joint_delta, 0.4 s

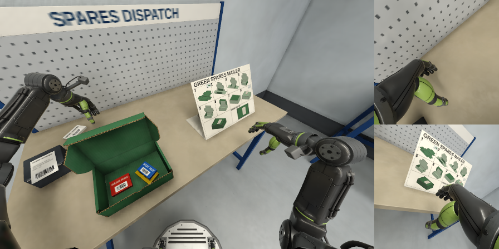R joints 11 19 27 135 49 -99 -4, 412 -283 125, 25 21 -94, 93 21 30, 79, tips 15 0 125, 21 94 125, 4 94 125, -13 95 122, -28 96 107. L joints 61 57 -39 73 61 -85 33, 563 455 123, -14 -23 -96, -89 -40 22, 85, tips 15 3 124, 21 -96 125, 4 -97 126, -13 -97 122, -27 -96 107. Torso joints 439. Base. Head 0 45. Camera 104 1 530, 70 0 -71, 0 -100 0

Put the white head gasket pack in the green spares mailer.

R499500501501501500500501t500500500i500500500m500500500r500501500l500500500 L576439483291452466517505t500502500i500498500m500497500r500498500l499496499 B500500500
